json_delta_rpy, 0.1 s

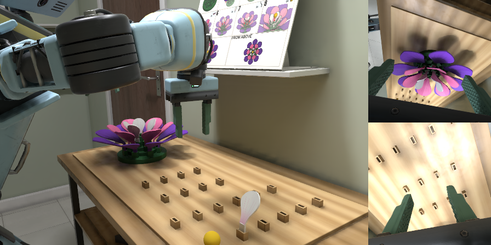R 407 -400 176, 1 4 -100, -97 23 0, 55. L 401 203 225, 2 -44 -90, 100 8 -2, 110. Base. Camera 4 -1014 351, 52 83 -21, 84 -53 -4

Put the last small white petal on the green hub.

{"right": {"position": {"x": -0.8, "y": -29.2, "z": -0.1}, "rotation": {"roll": -0.1, "pitch": 0.0, "yaw": -11.1}}}
